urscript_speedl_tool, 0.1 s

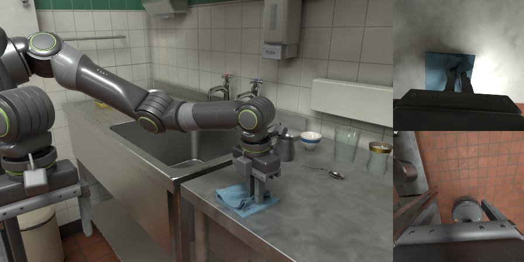R -240 315 402, 0 100 0, -81 0 -59, 110. L 131 391 649, 4 100 6, 54 3 -84, 13. Camera 1307, -1 32 95, 100 3 0

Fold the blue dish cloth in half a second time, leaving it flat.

speedl(in_tool([0.000, 0.000, 0.000, 0.00, 0.00, 0.00]), a=5) # right
rq_move(0) # right
speedl(in_tool([0.000, 0.000, 0.000, 0.02, -0.02, -0.03]), a=5) # left
rq_move(224) # left
